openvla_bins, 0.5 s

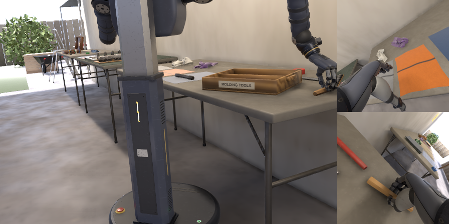R 620 -97 1259, 8 97 25, 63 14 -76, 15, tips 16 34 123, 20 64 125, 4 64 125, -12 61 121, -28 62 109. L -182 -458 2093, 8 97 25, -76 22 -61, 96, tips 15 12 123, 21 -106 124, 4 -106 125, -13 -107 122, -28 -104 102. Base. Camera 1086, -8 -97 -25

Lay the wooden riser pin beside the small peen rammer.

127 128 128 128 129 129 0 125 113 135 129 134 130 128 131 129 128 131 129 128 127 128 128 128 128 128 128 128 255 128 128 128 128 128 128 128 128 128 128 128 128 128 128 128 128 128 128
